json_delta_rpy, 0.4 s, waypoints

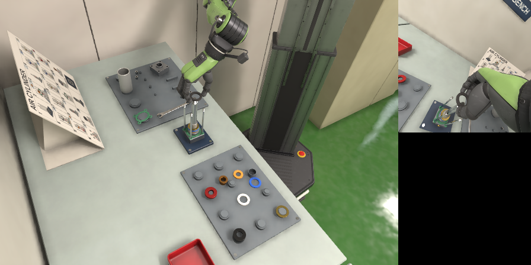R 406 -378 211, -1 0 -100, 53 -85 0, 34, tips 15 22 124, 24 71 126, 6 71 125, -10 41 62. Base. Camera 1102 -274 881, -63 -8 -77, -16 99 3

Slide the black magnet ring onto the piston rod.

{"arm": {"position": {"x": -8.2, "y": -5.5, "z": -0.6}, "rotation": {"roll": -0.2, "pitch": 0.2, "yaw": -2.8}, "grip": 0.19, "thumb": {"thumb_x": -1.0, "thumb_y": 4.0, "thumb_z": -1.0}, "index": {"index_x": -0.4, "index_y": -2.4, "index_z": -1.0}, "middle": {"middle_x": 0.0, "middle_y": -1.7, "middle_z": -0.8}, "ring": {"ring_x": 0.0, "ring_y": 0.0, "ring_z": -0.1}}}
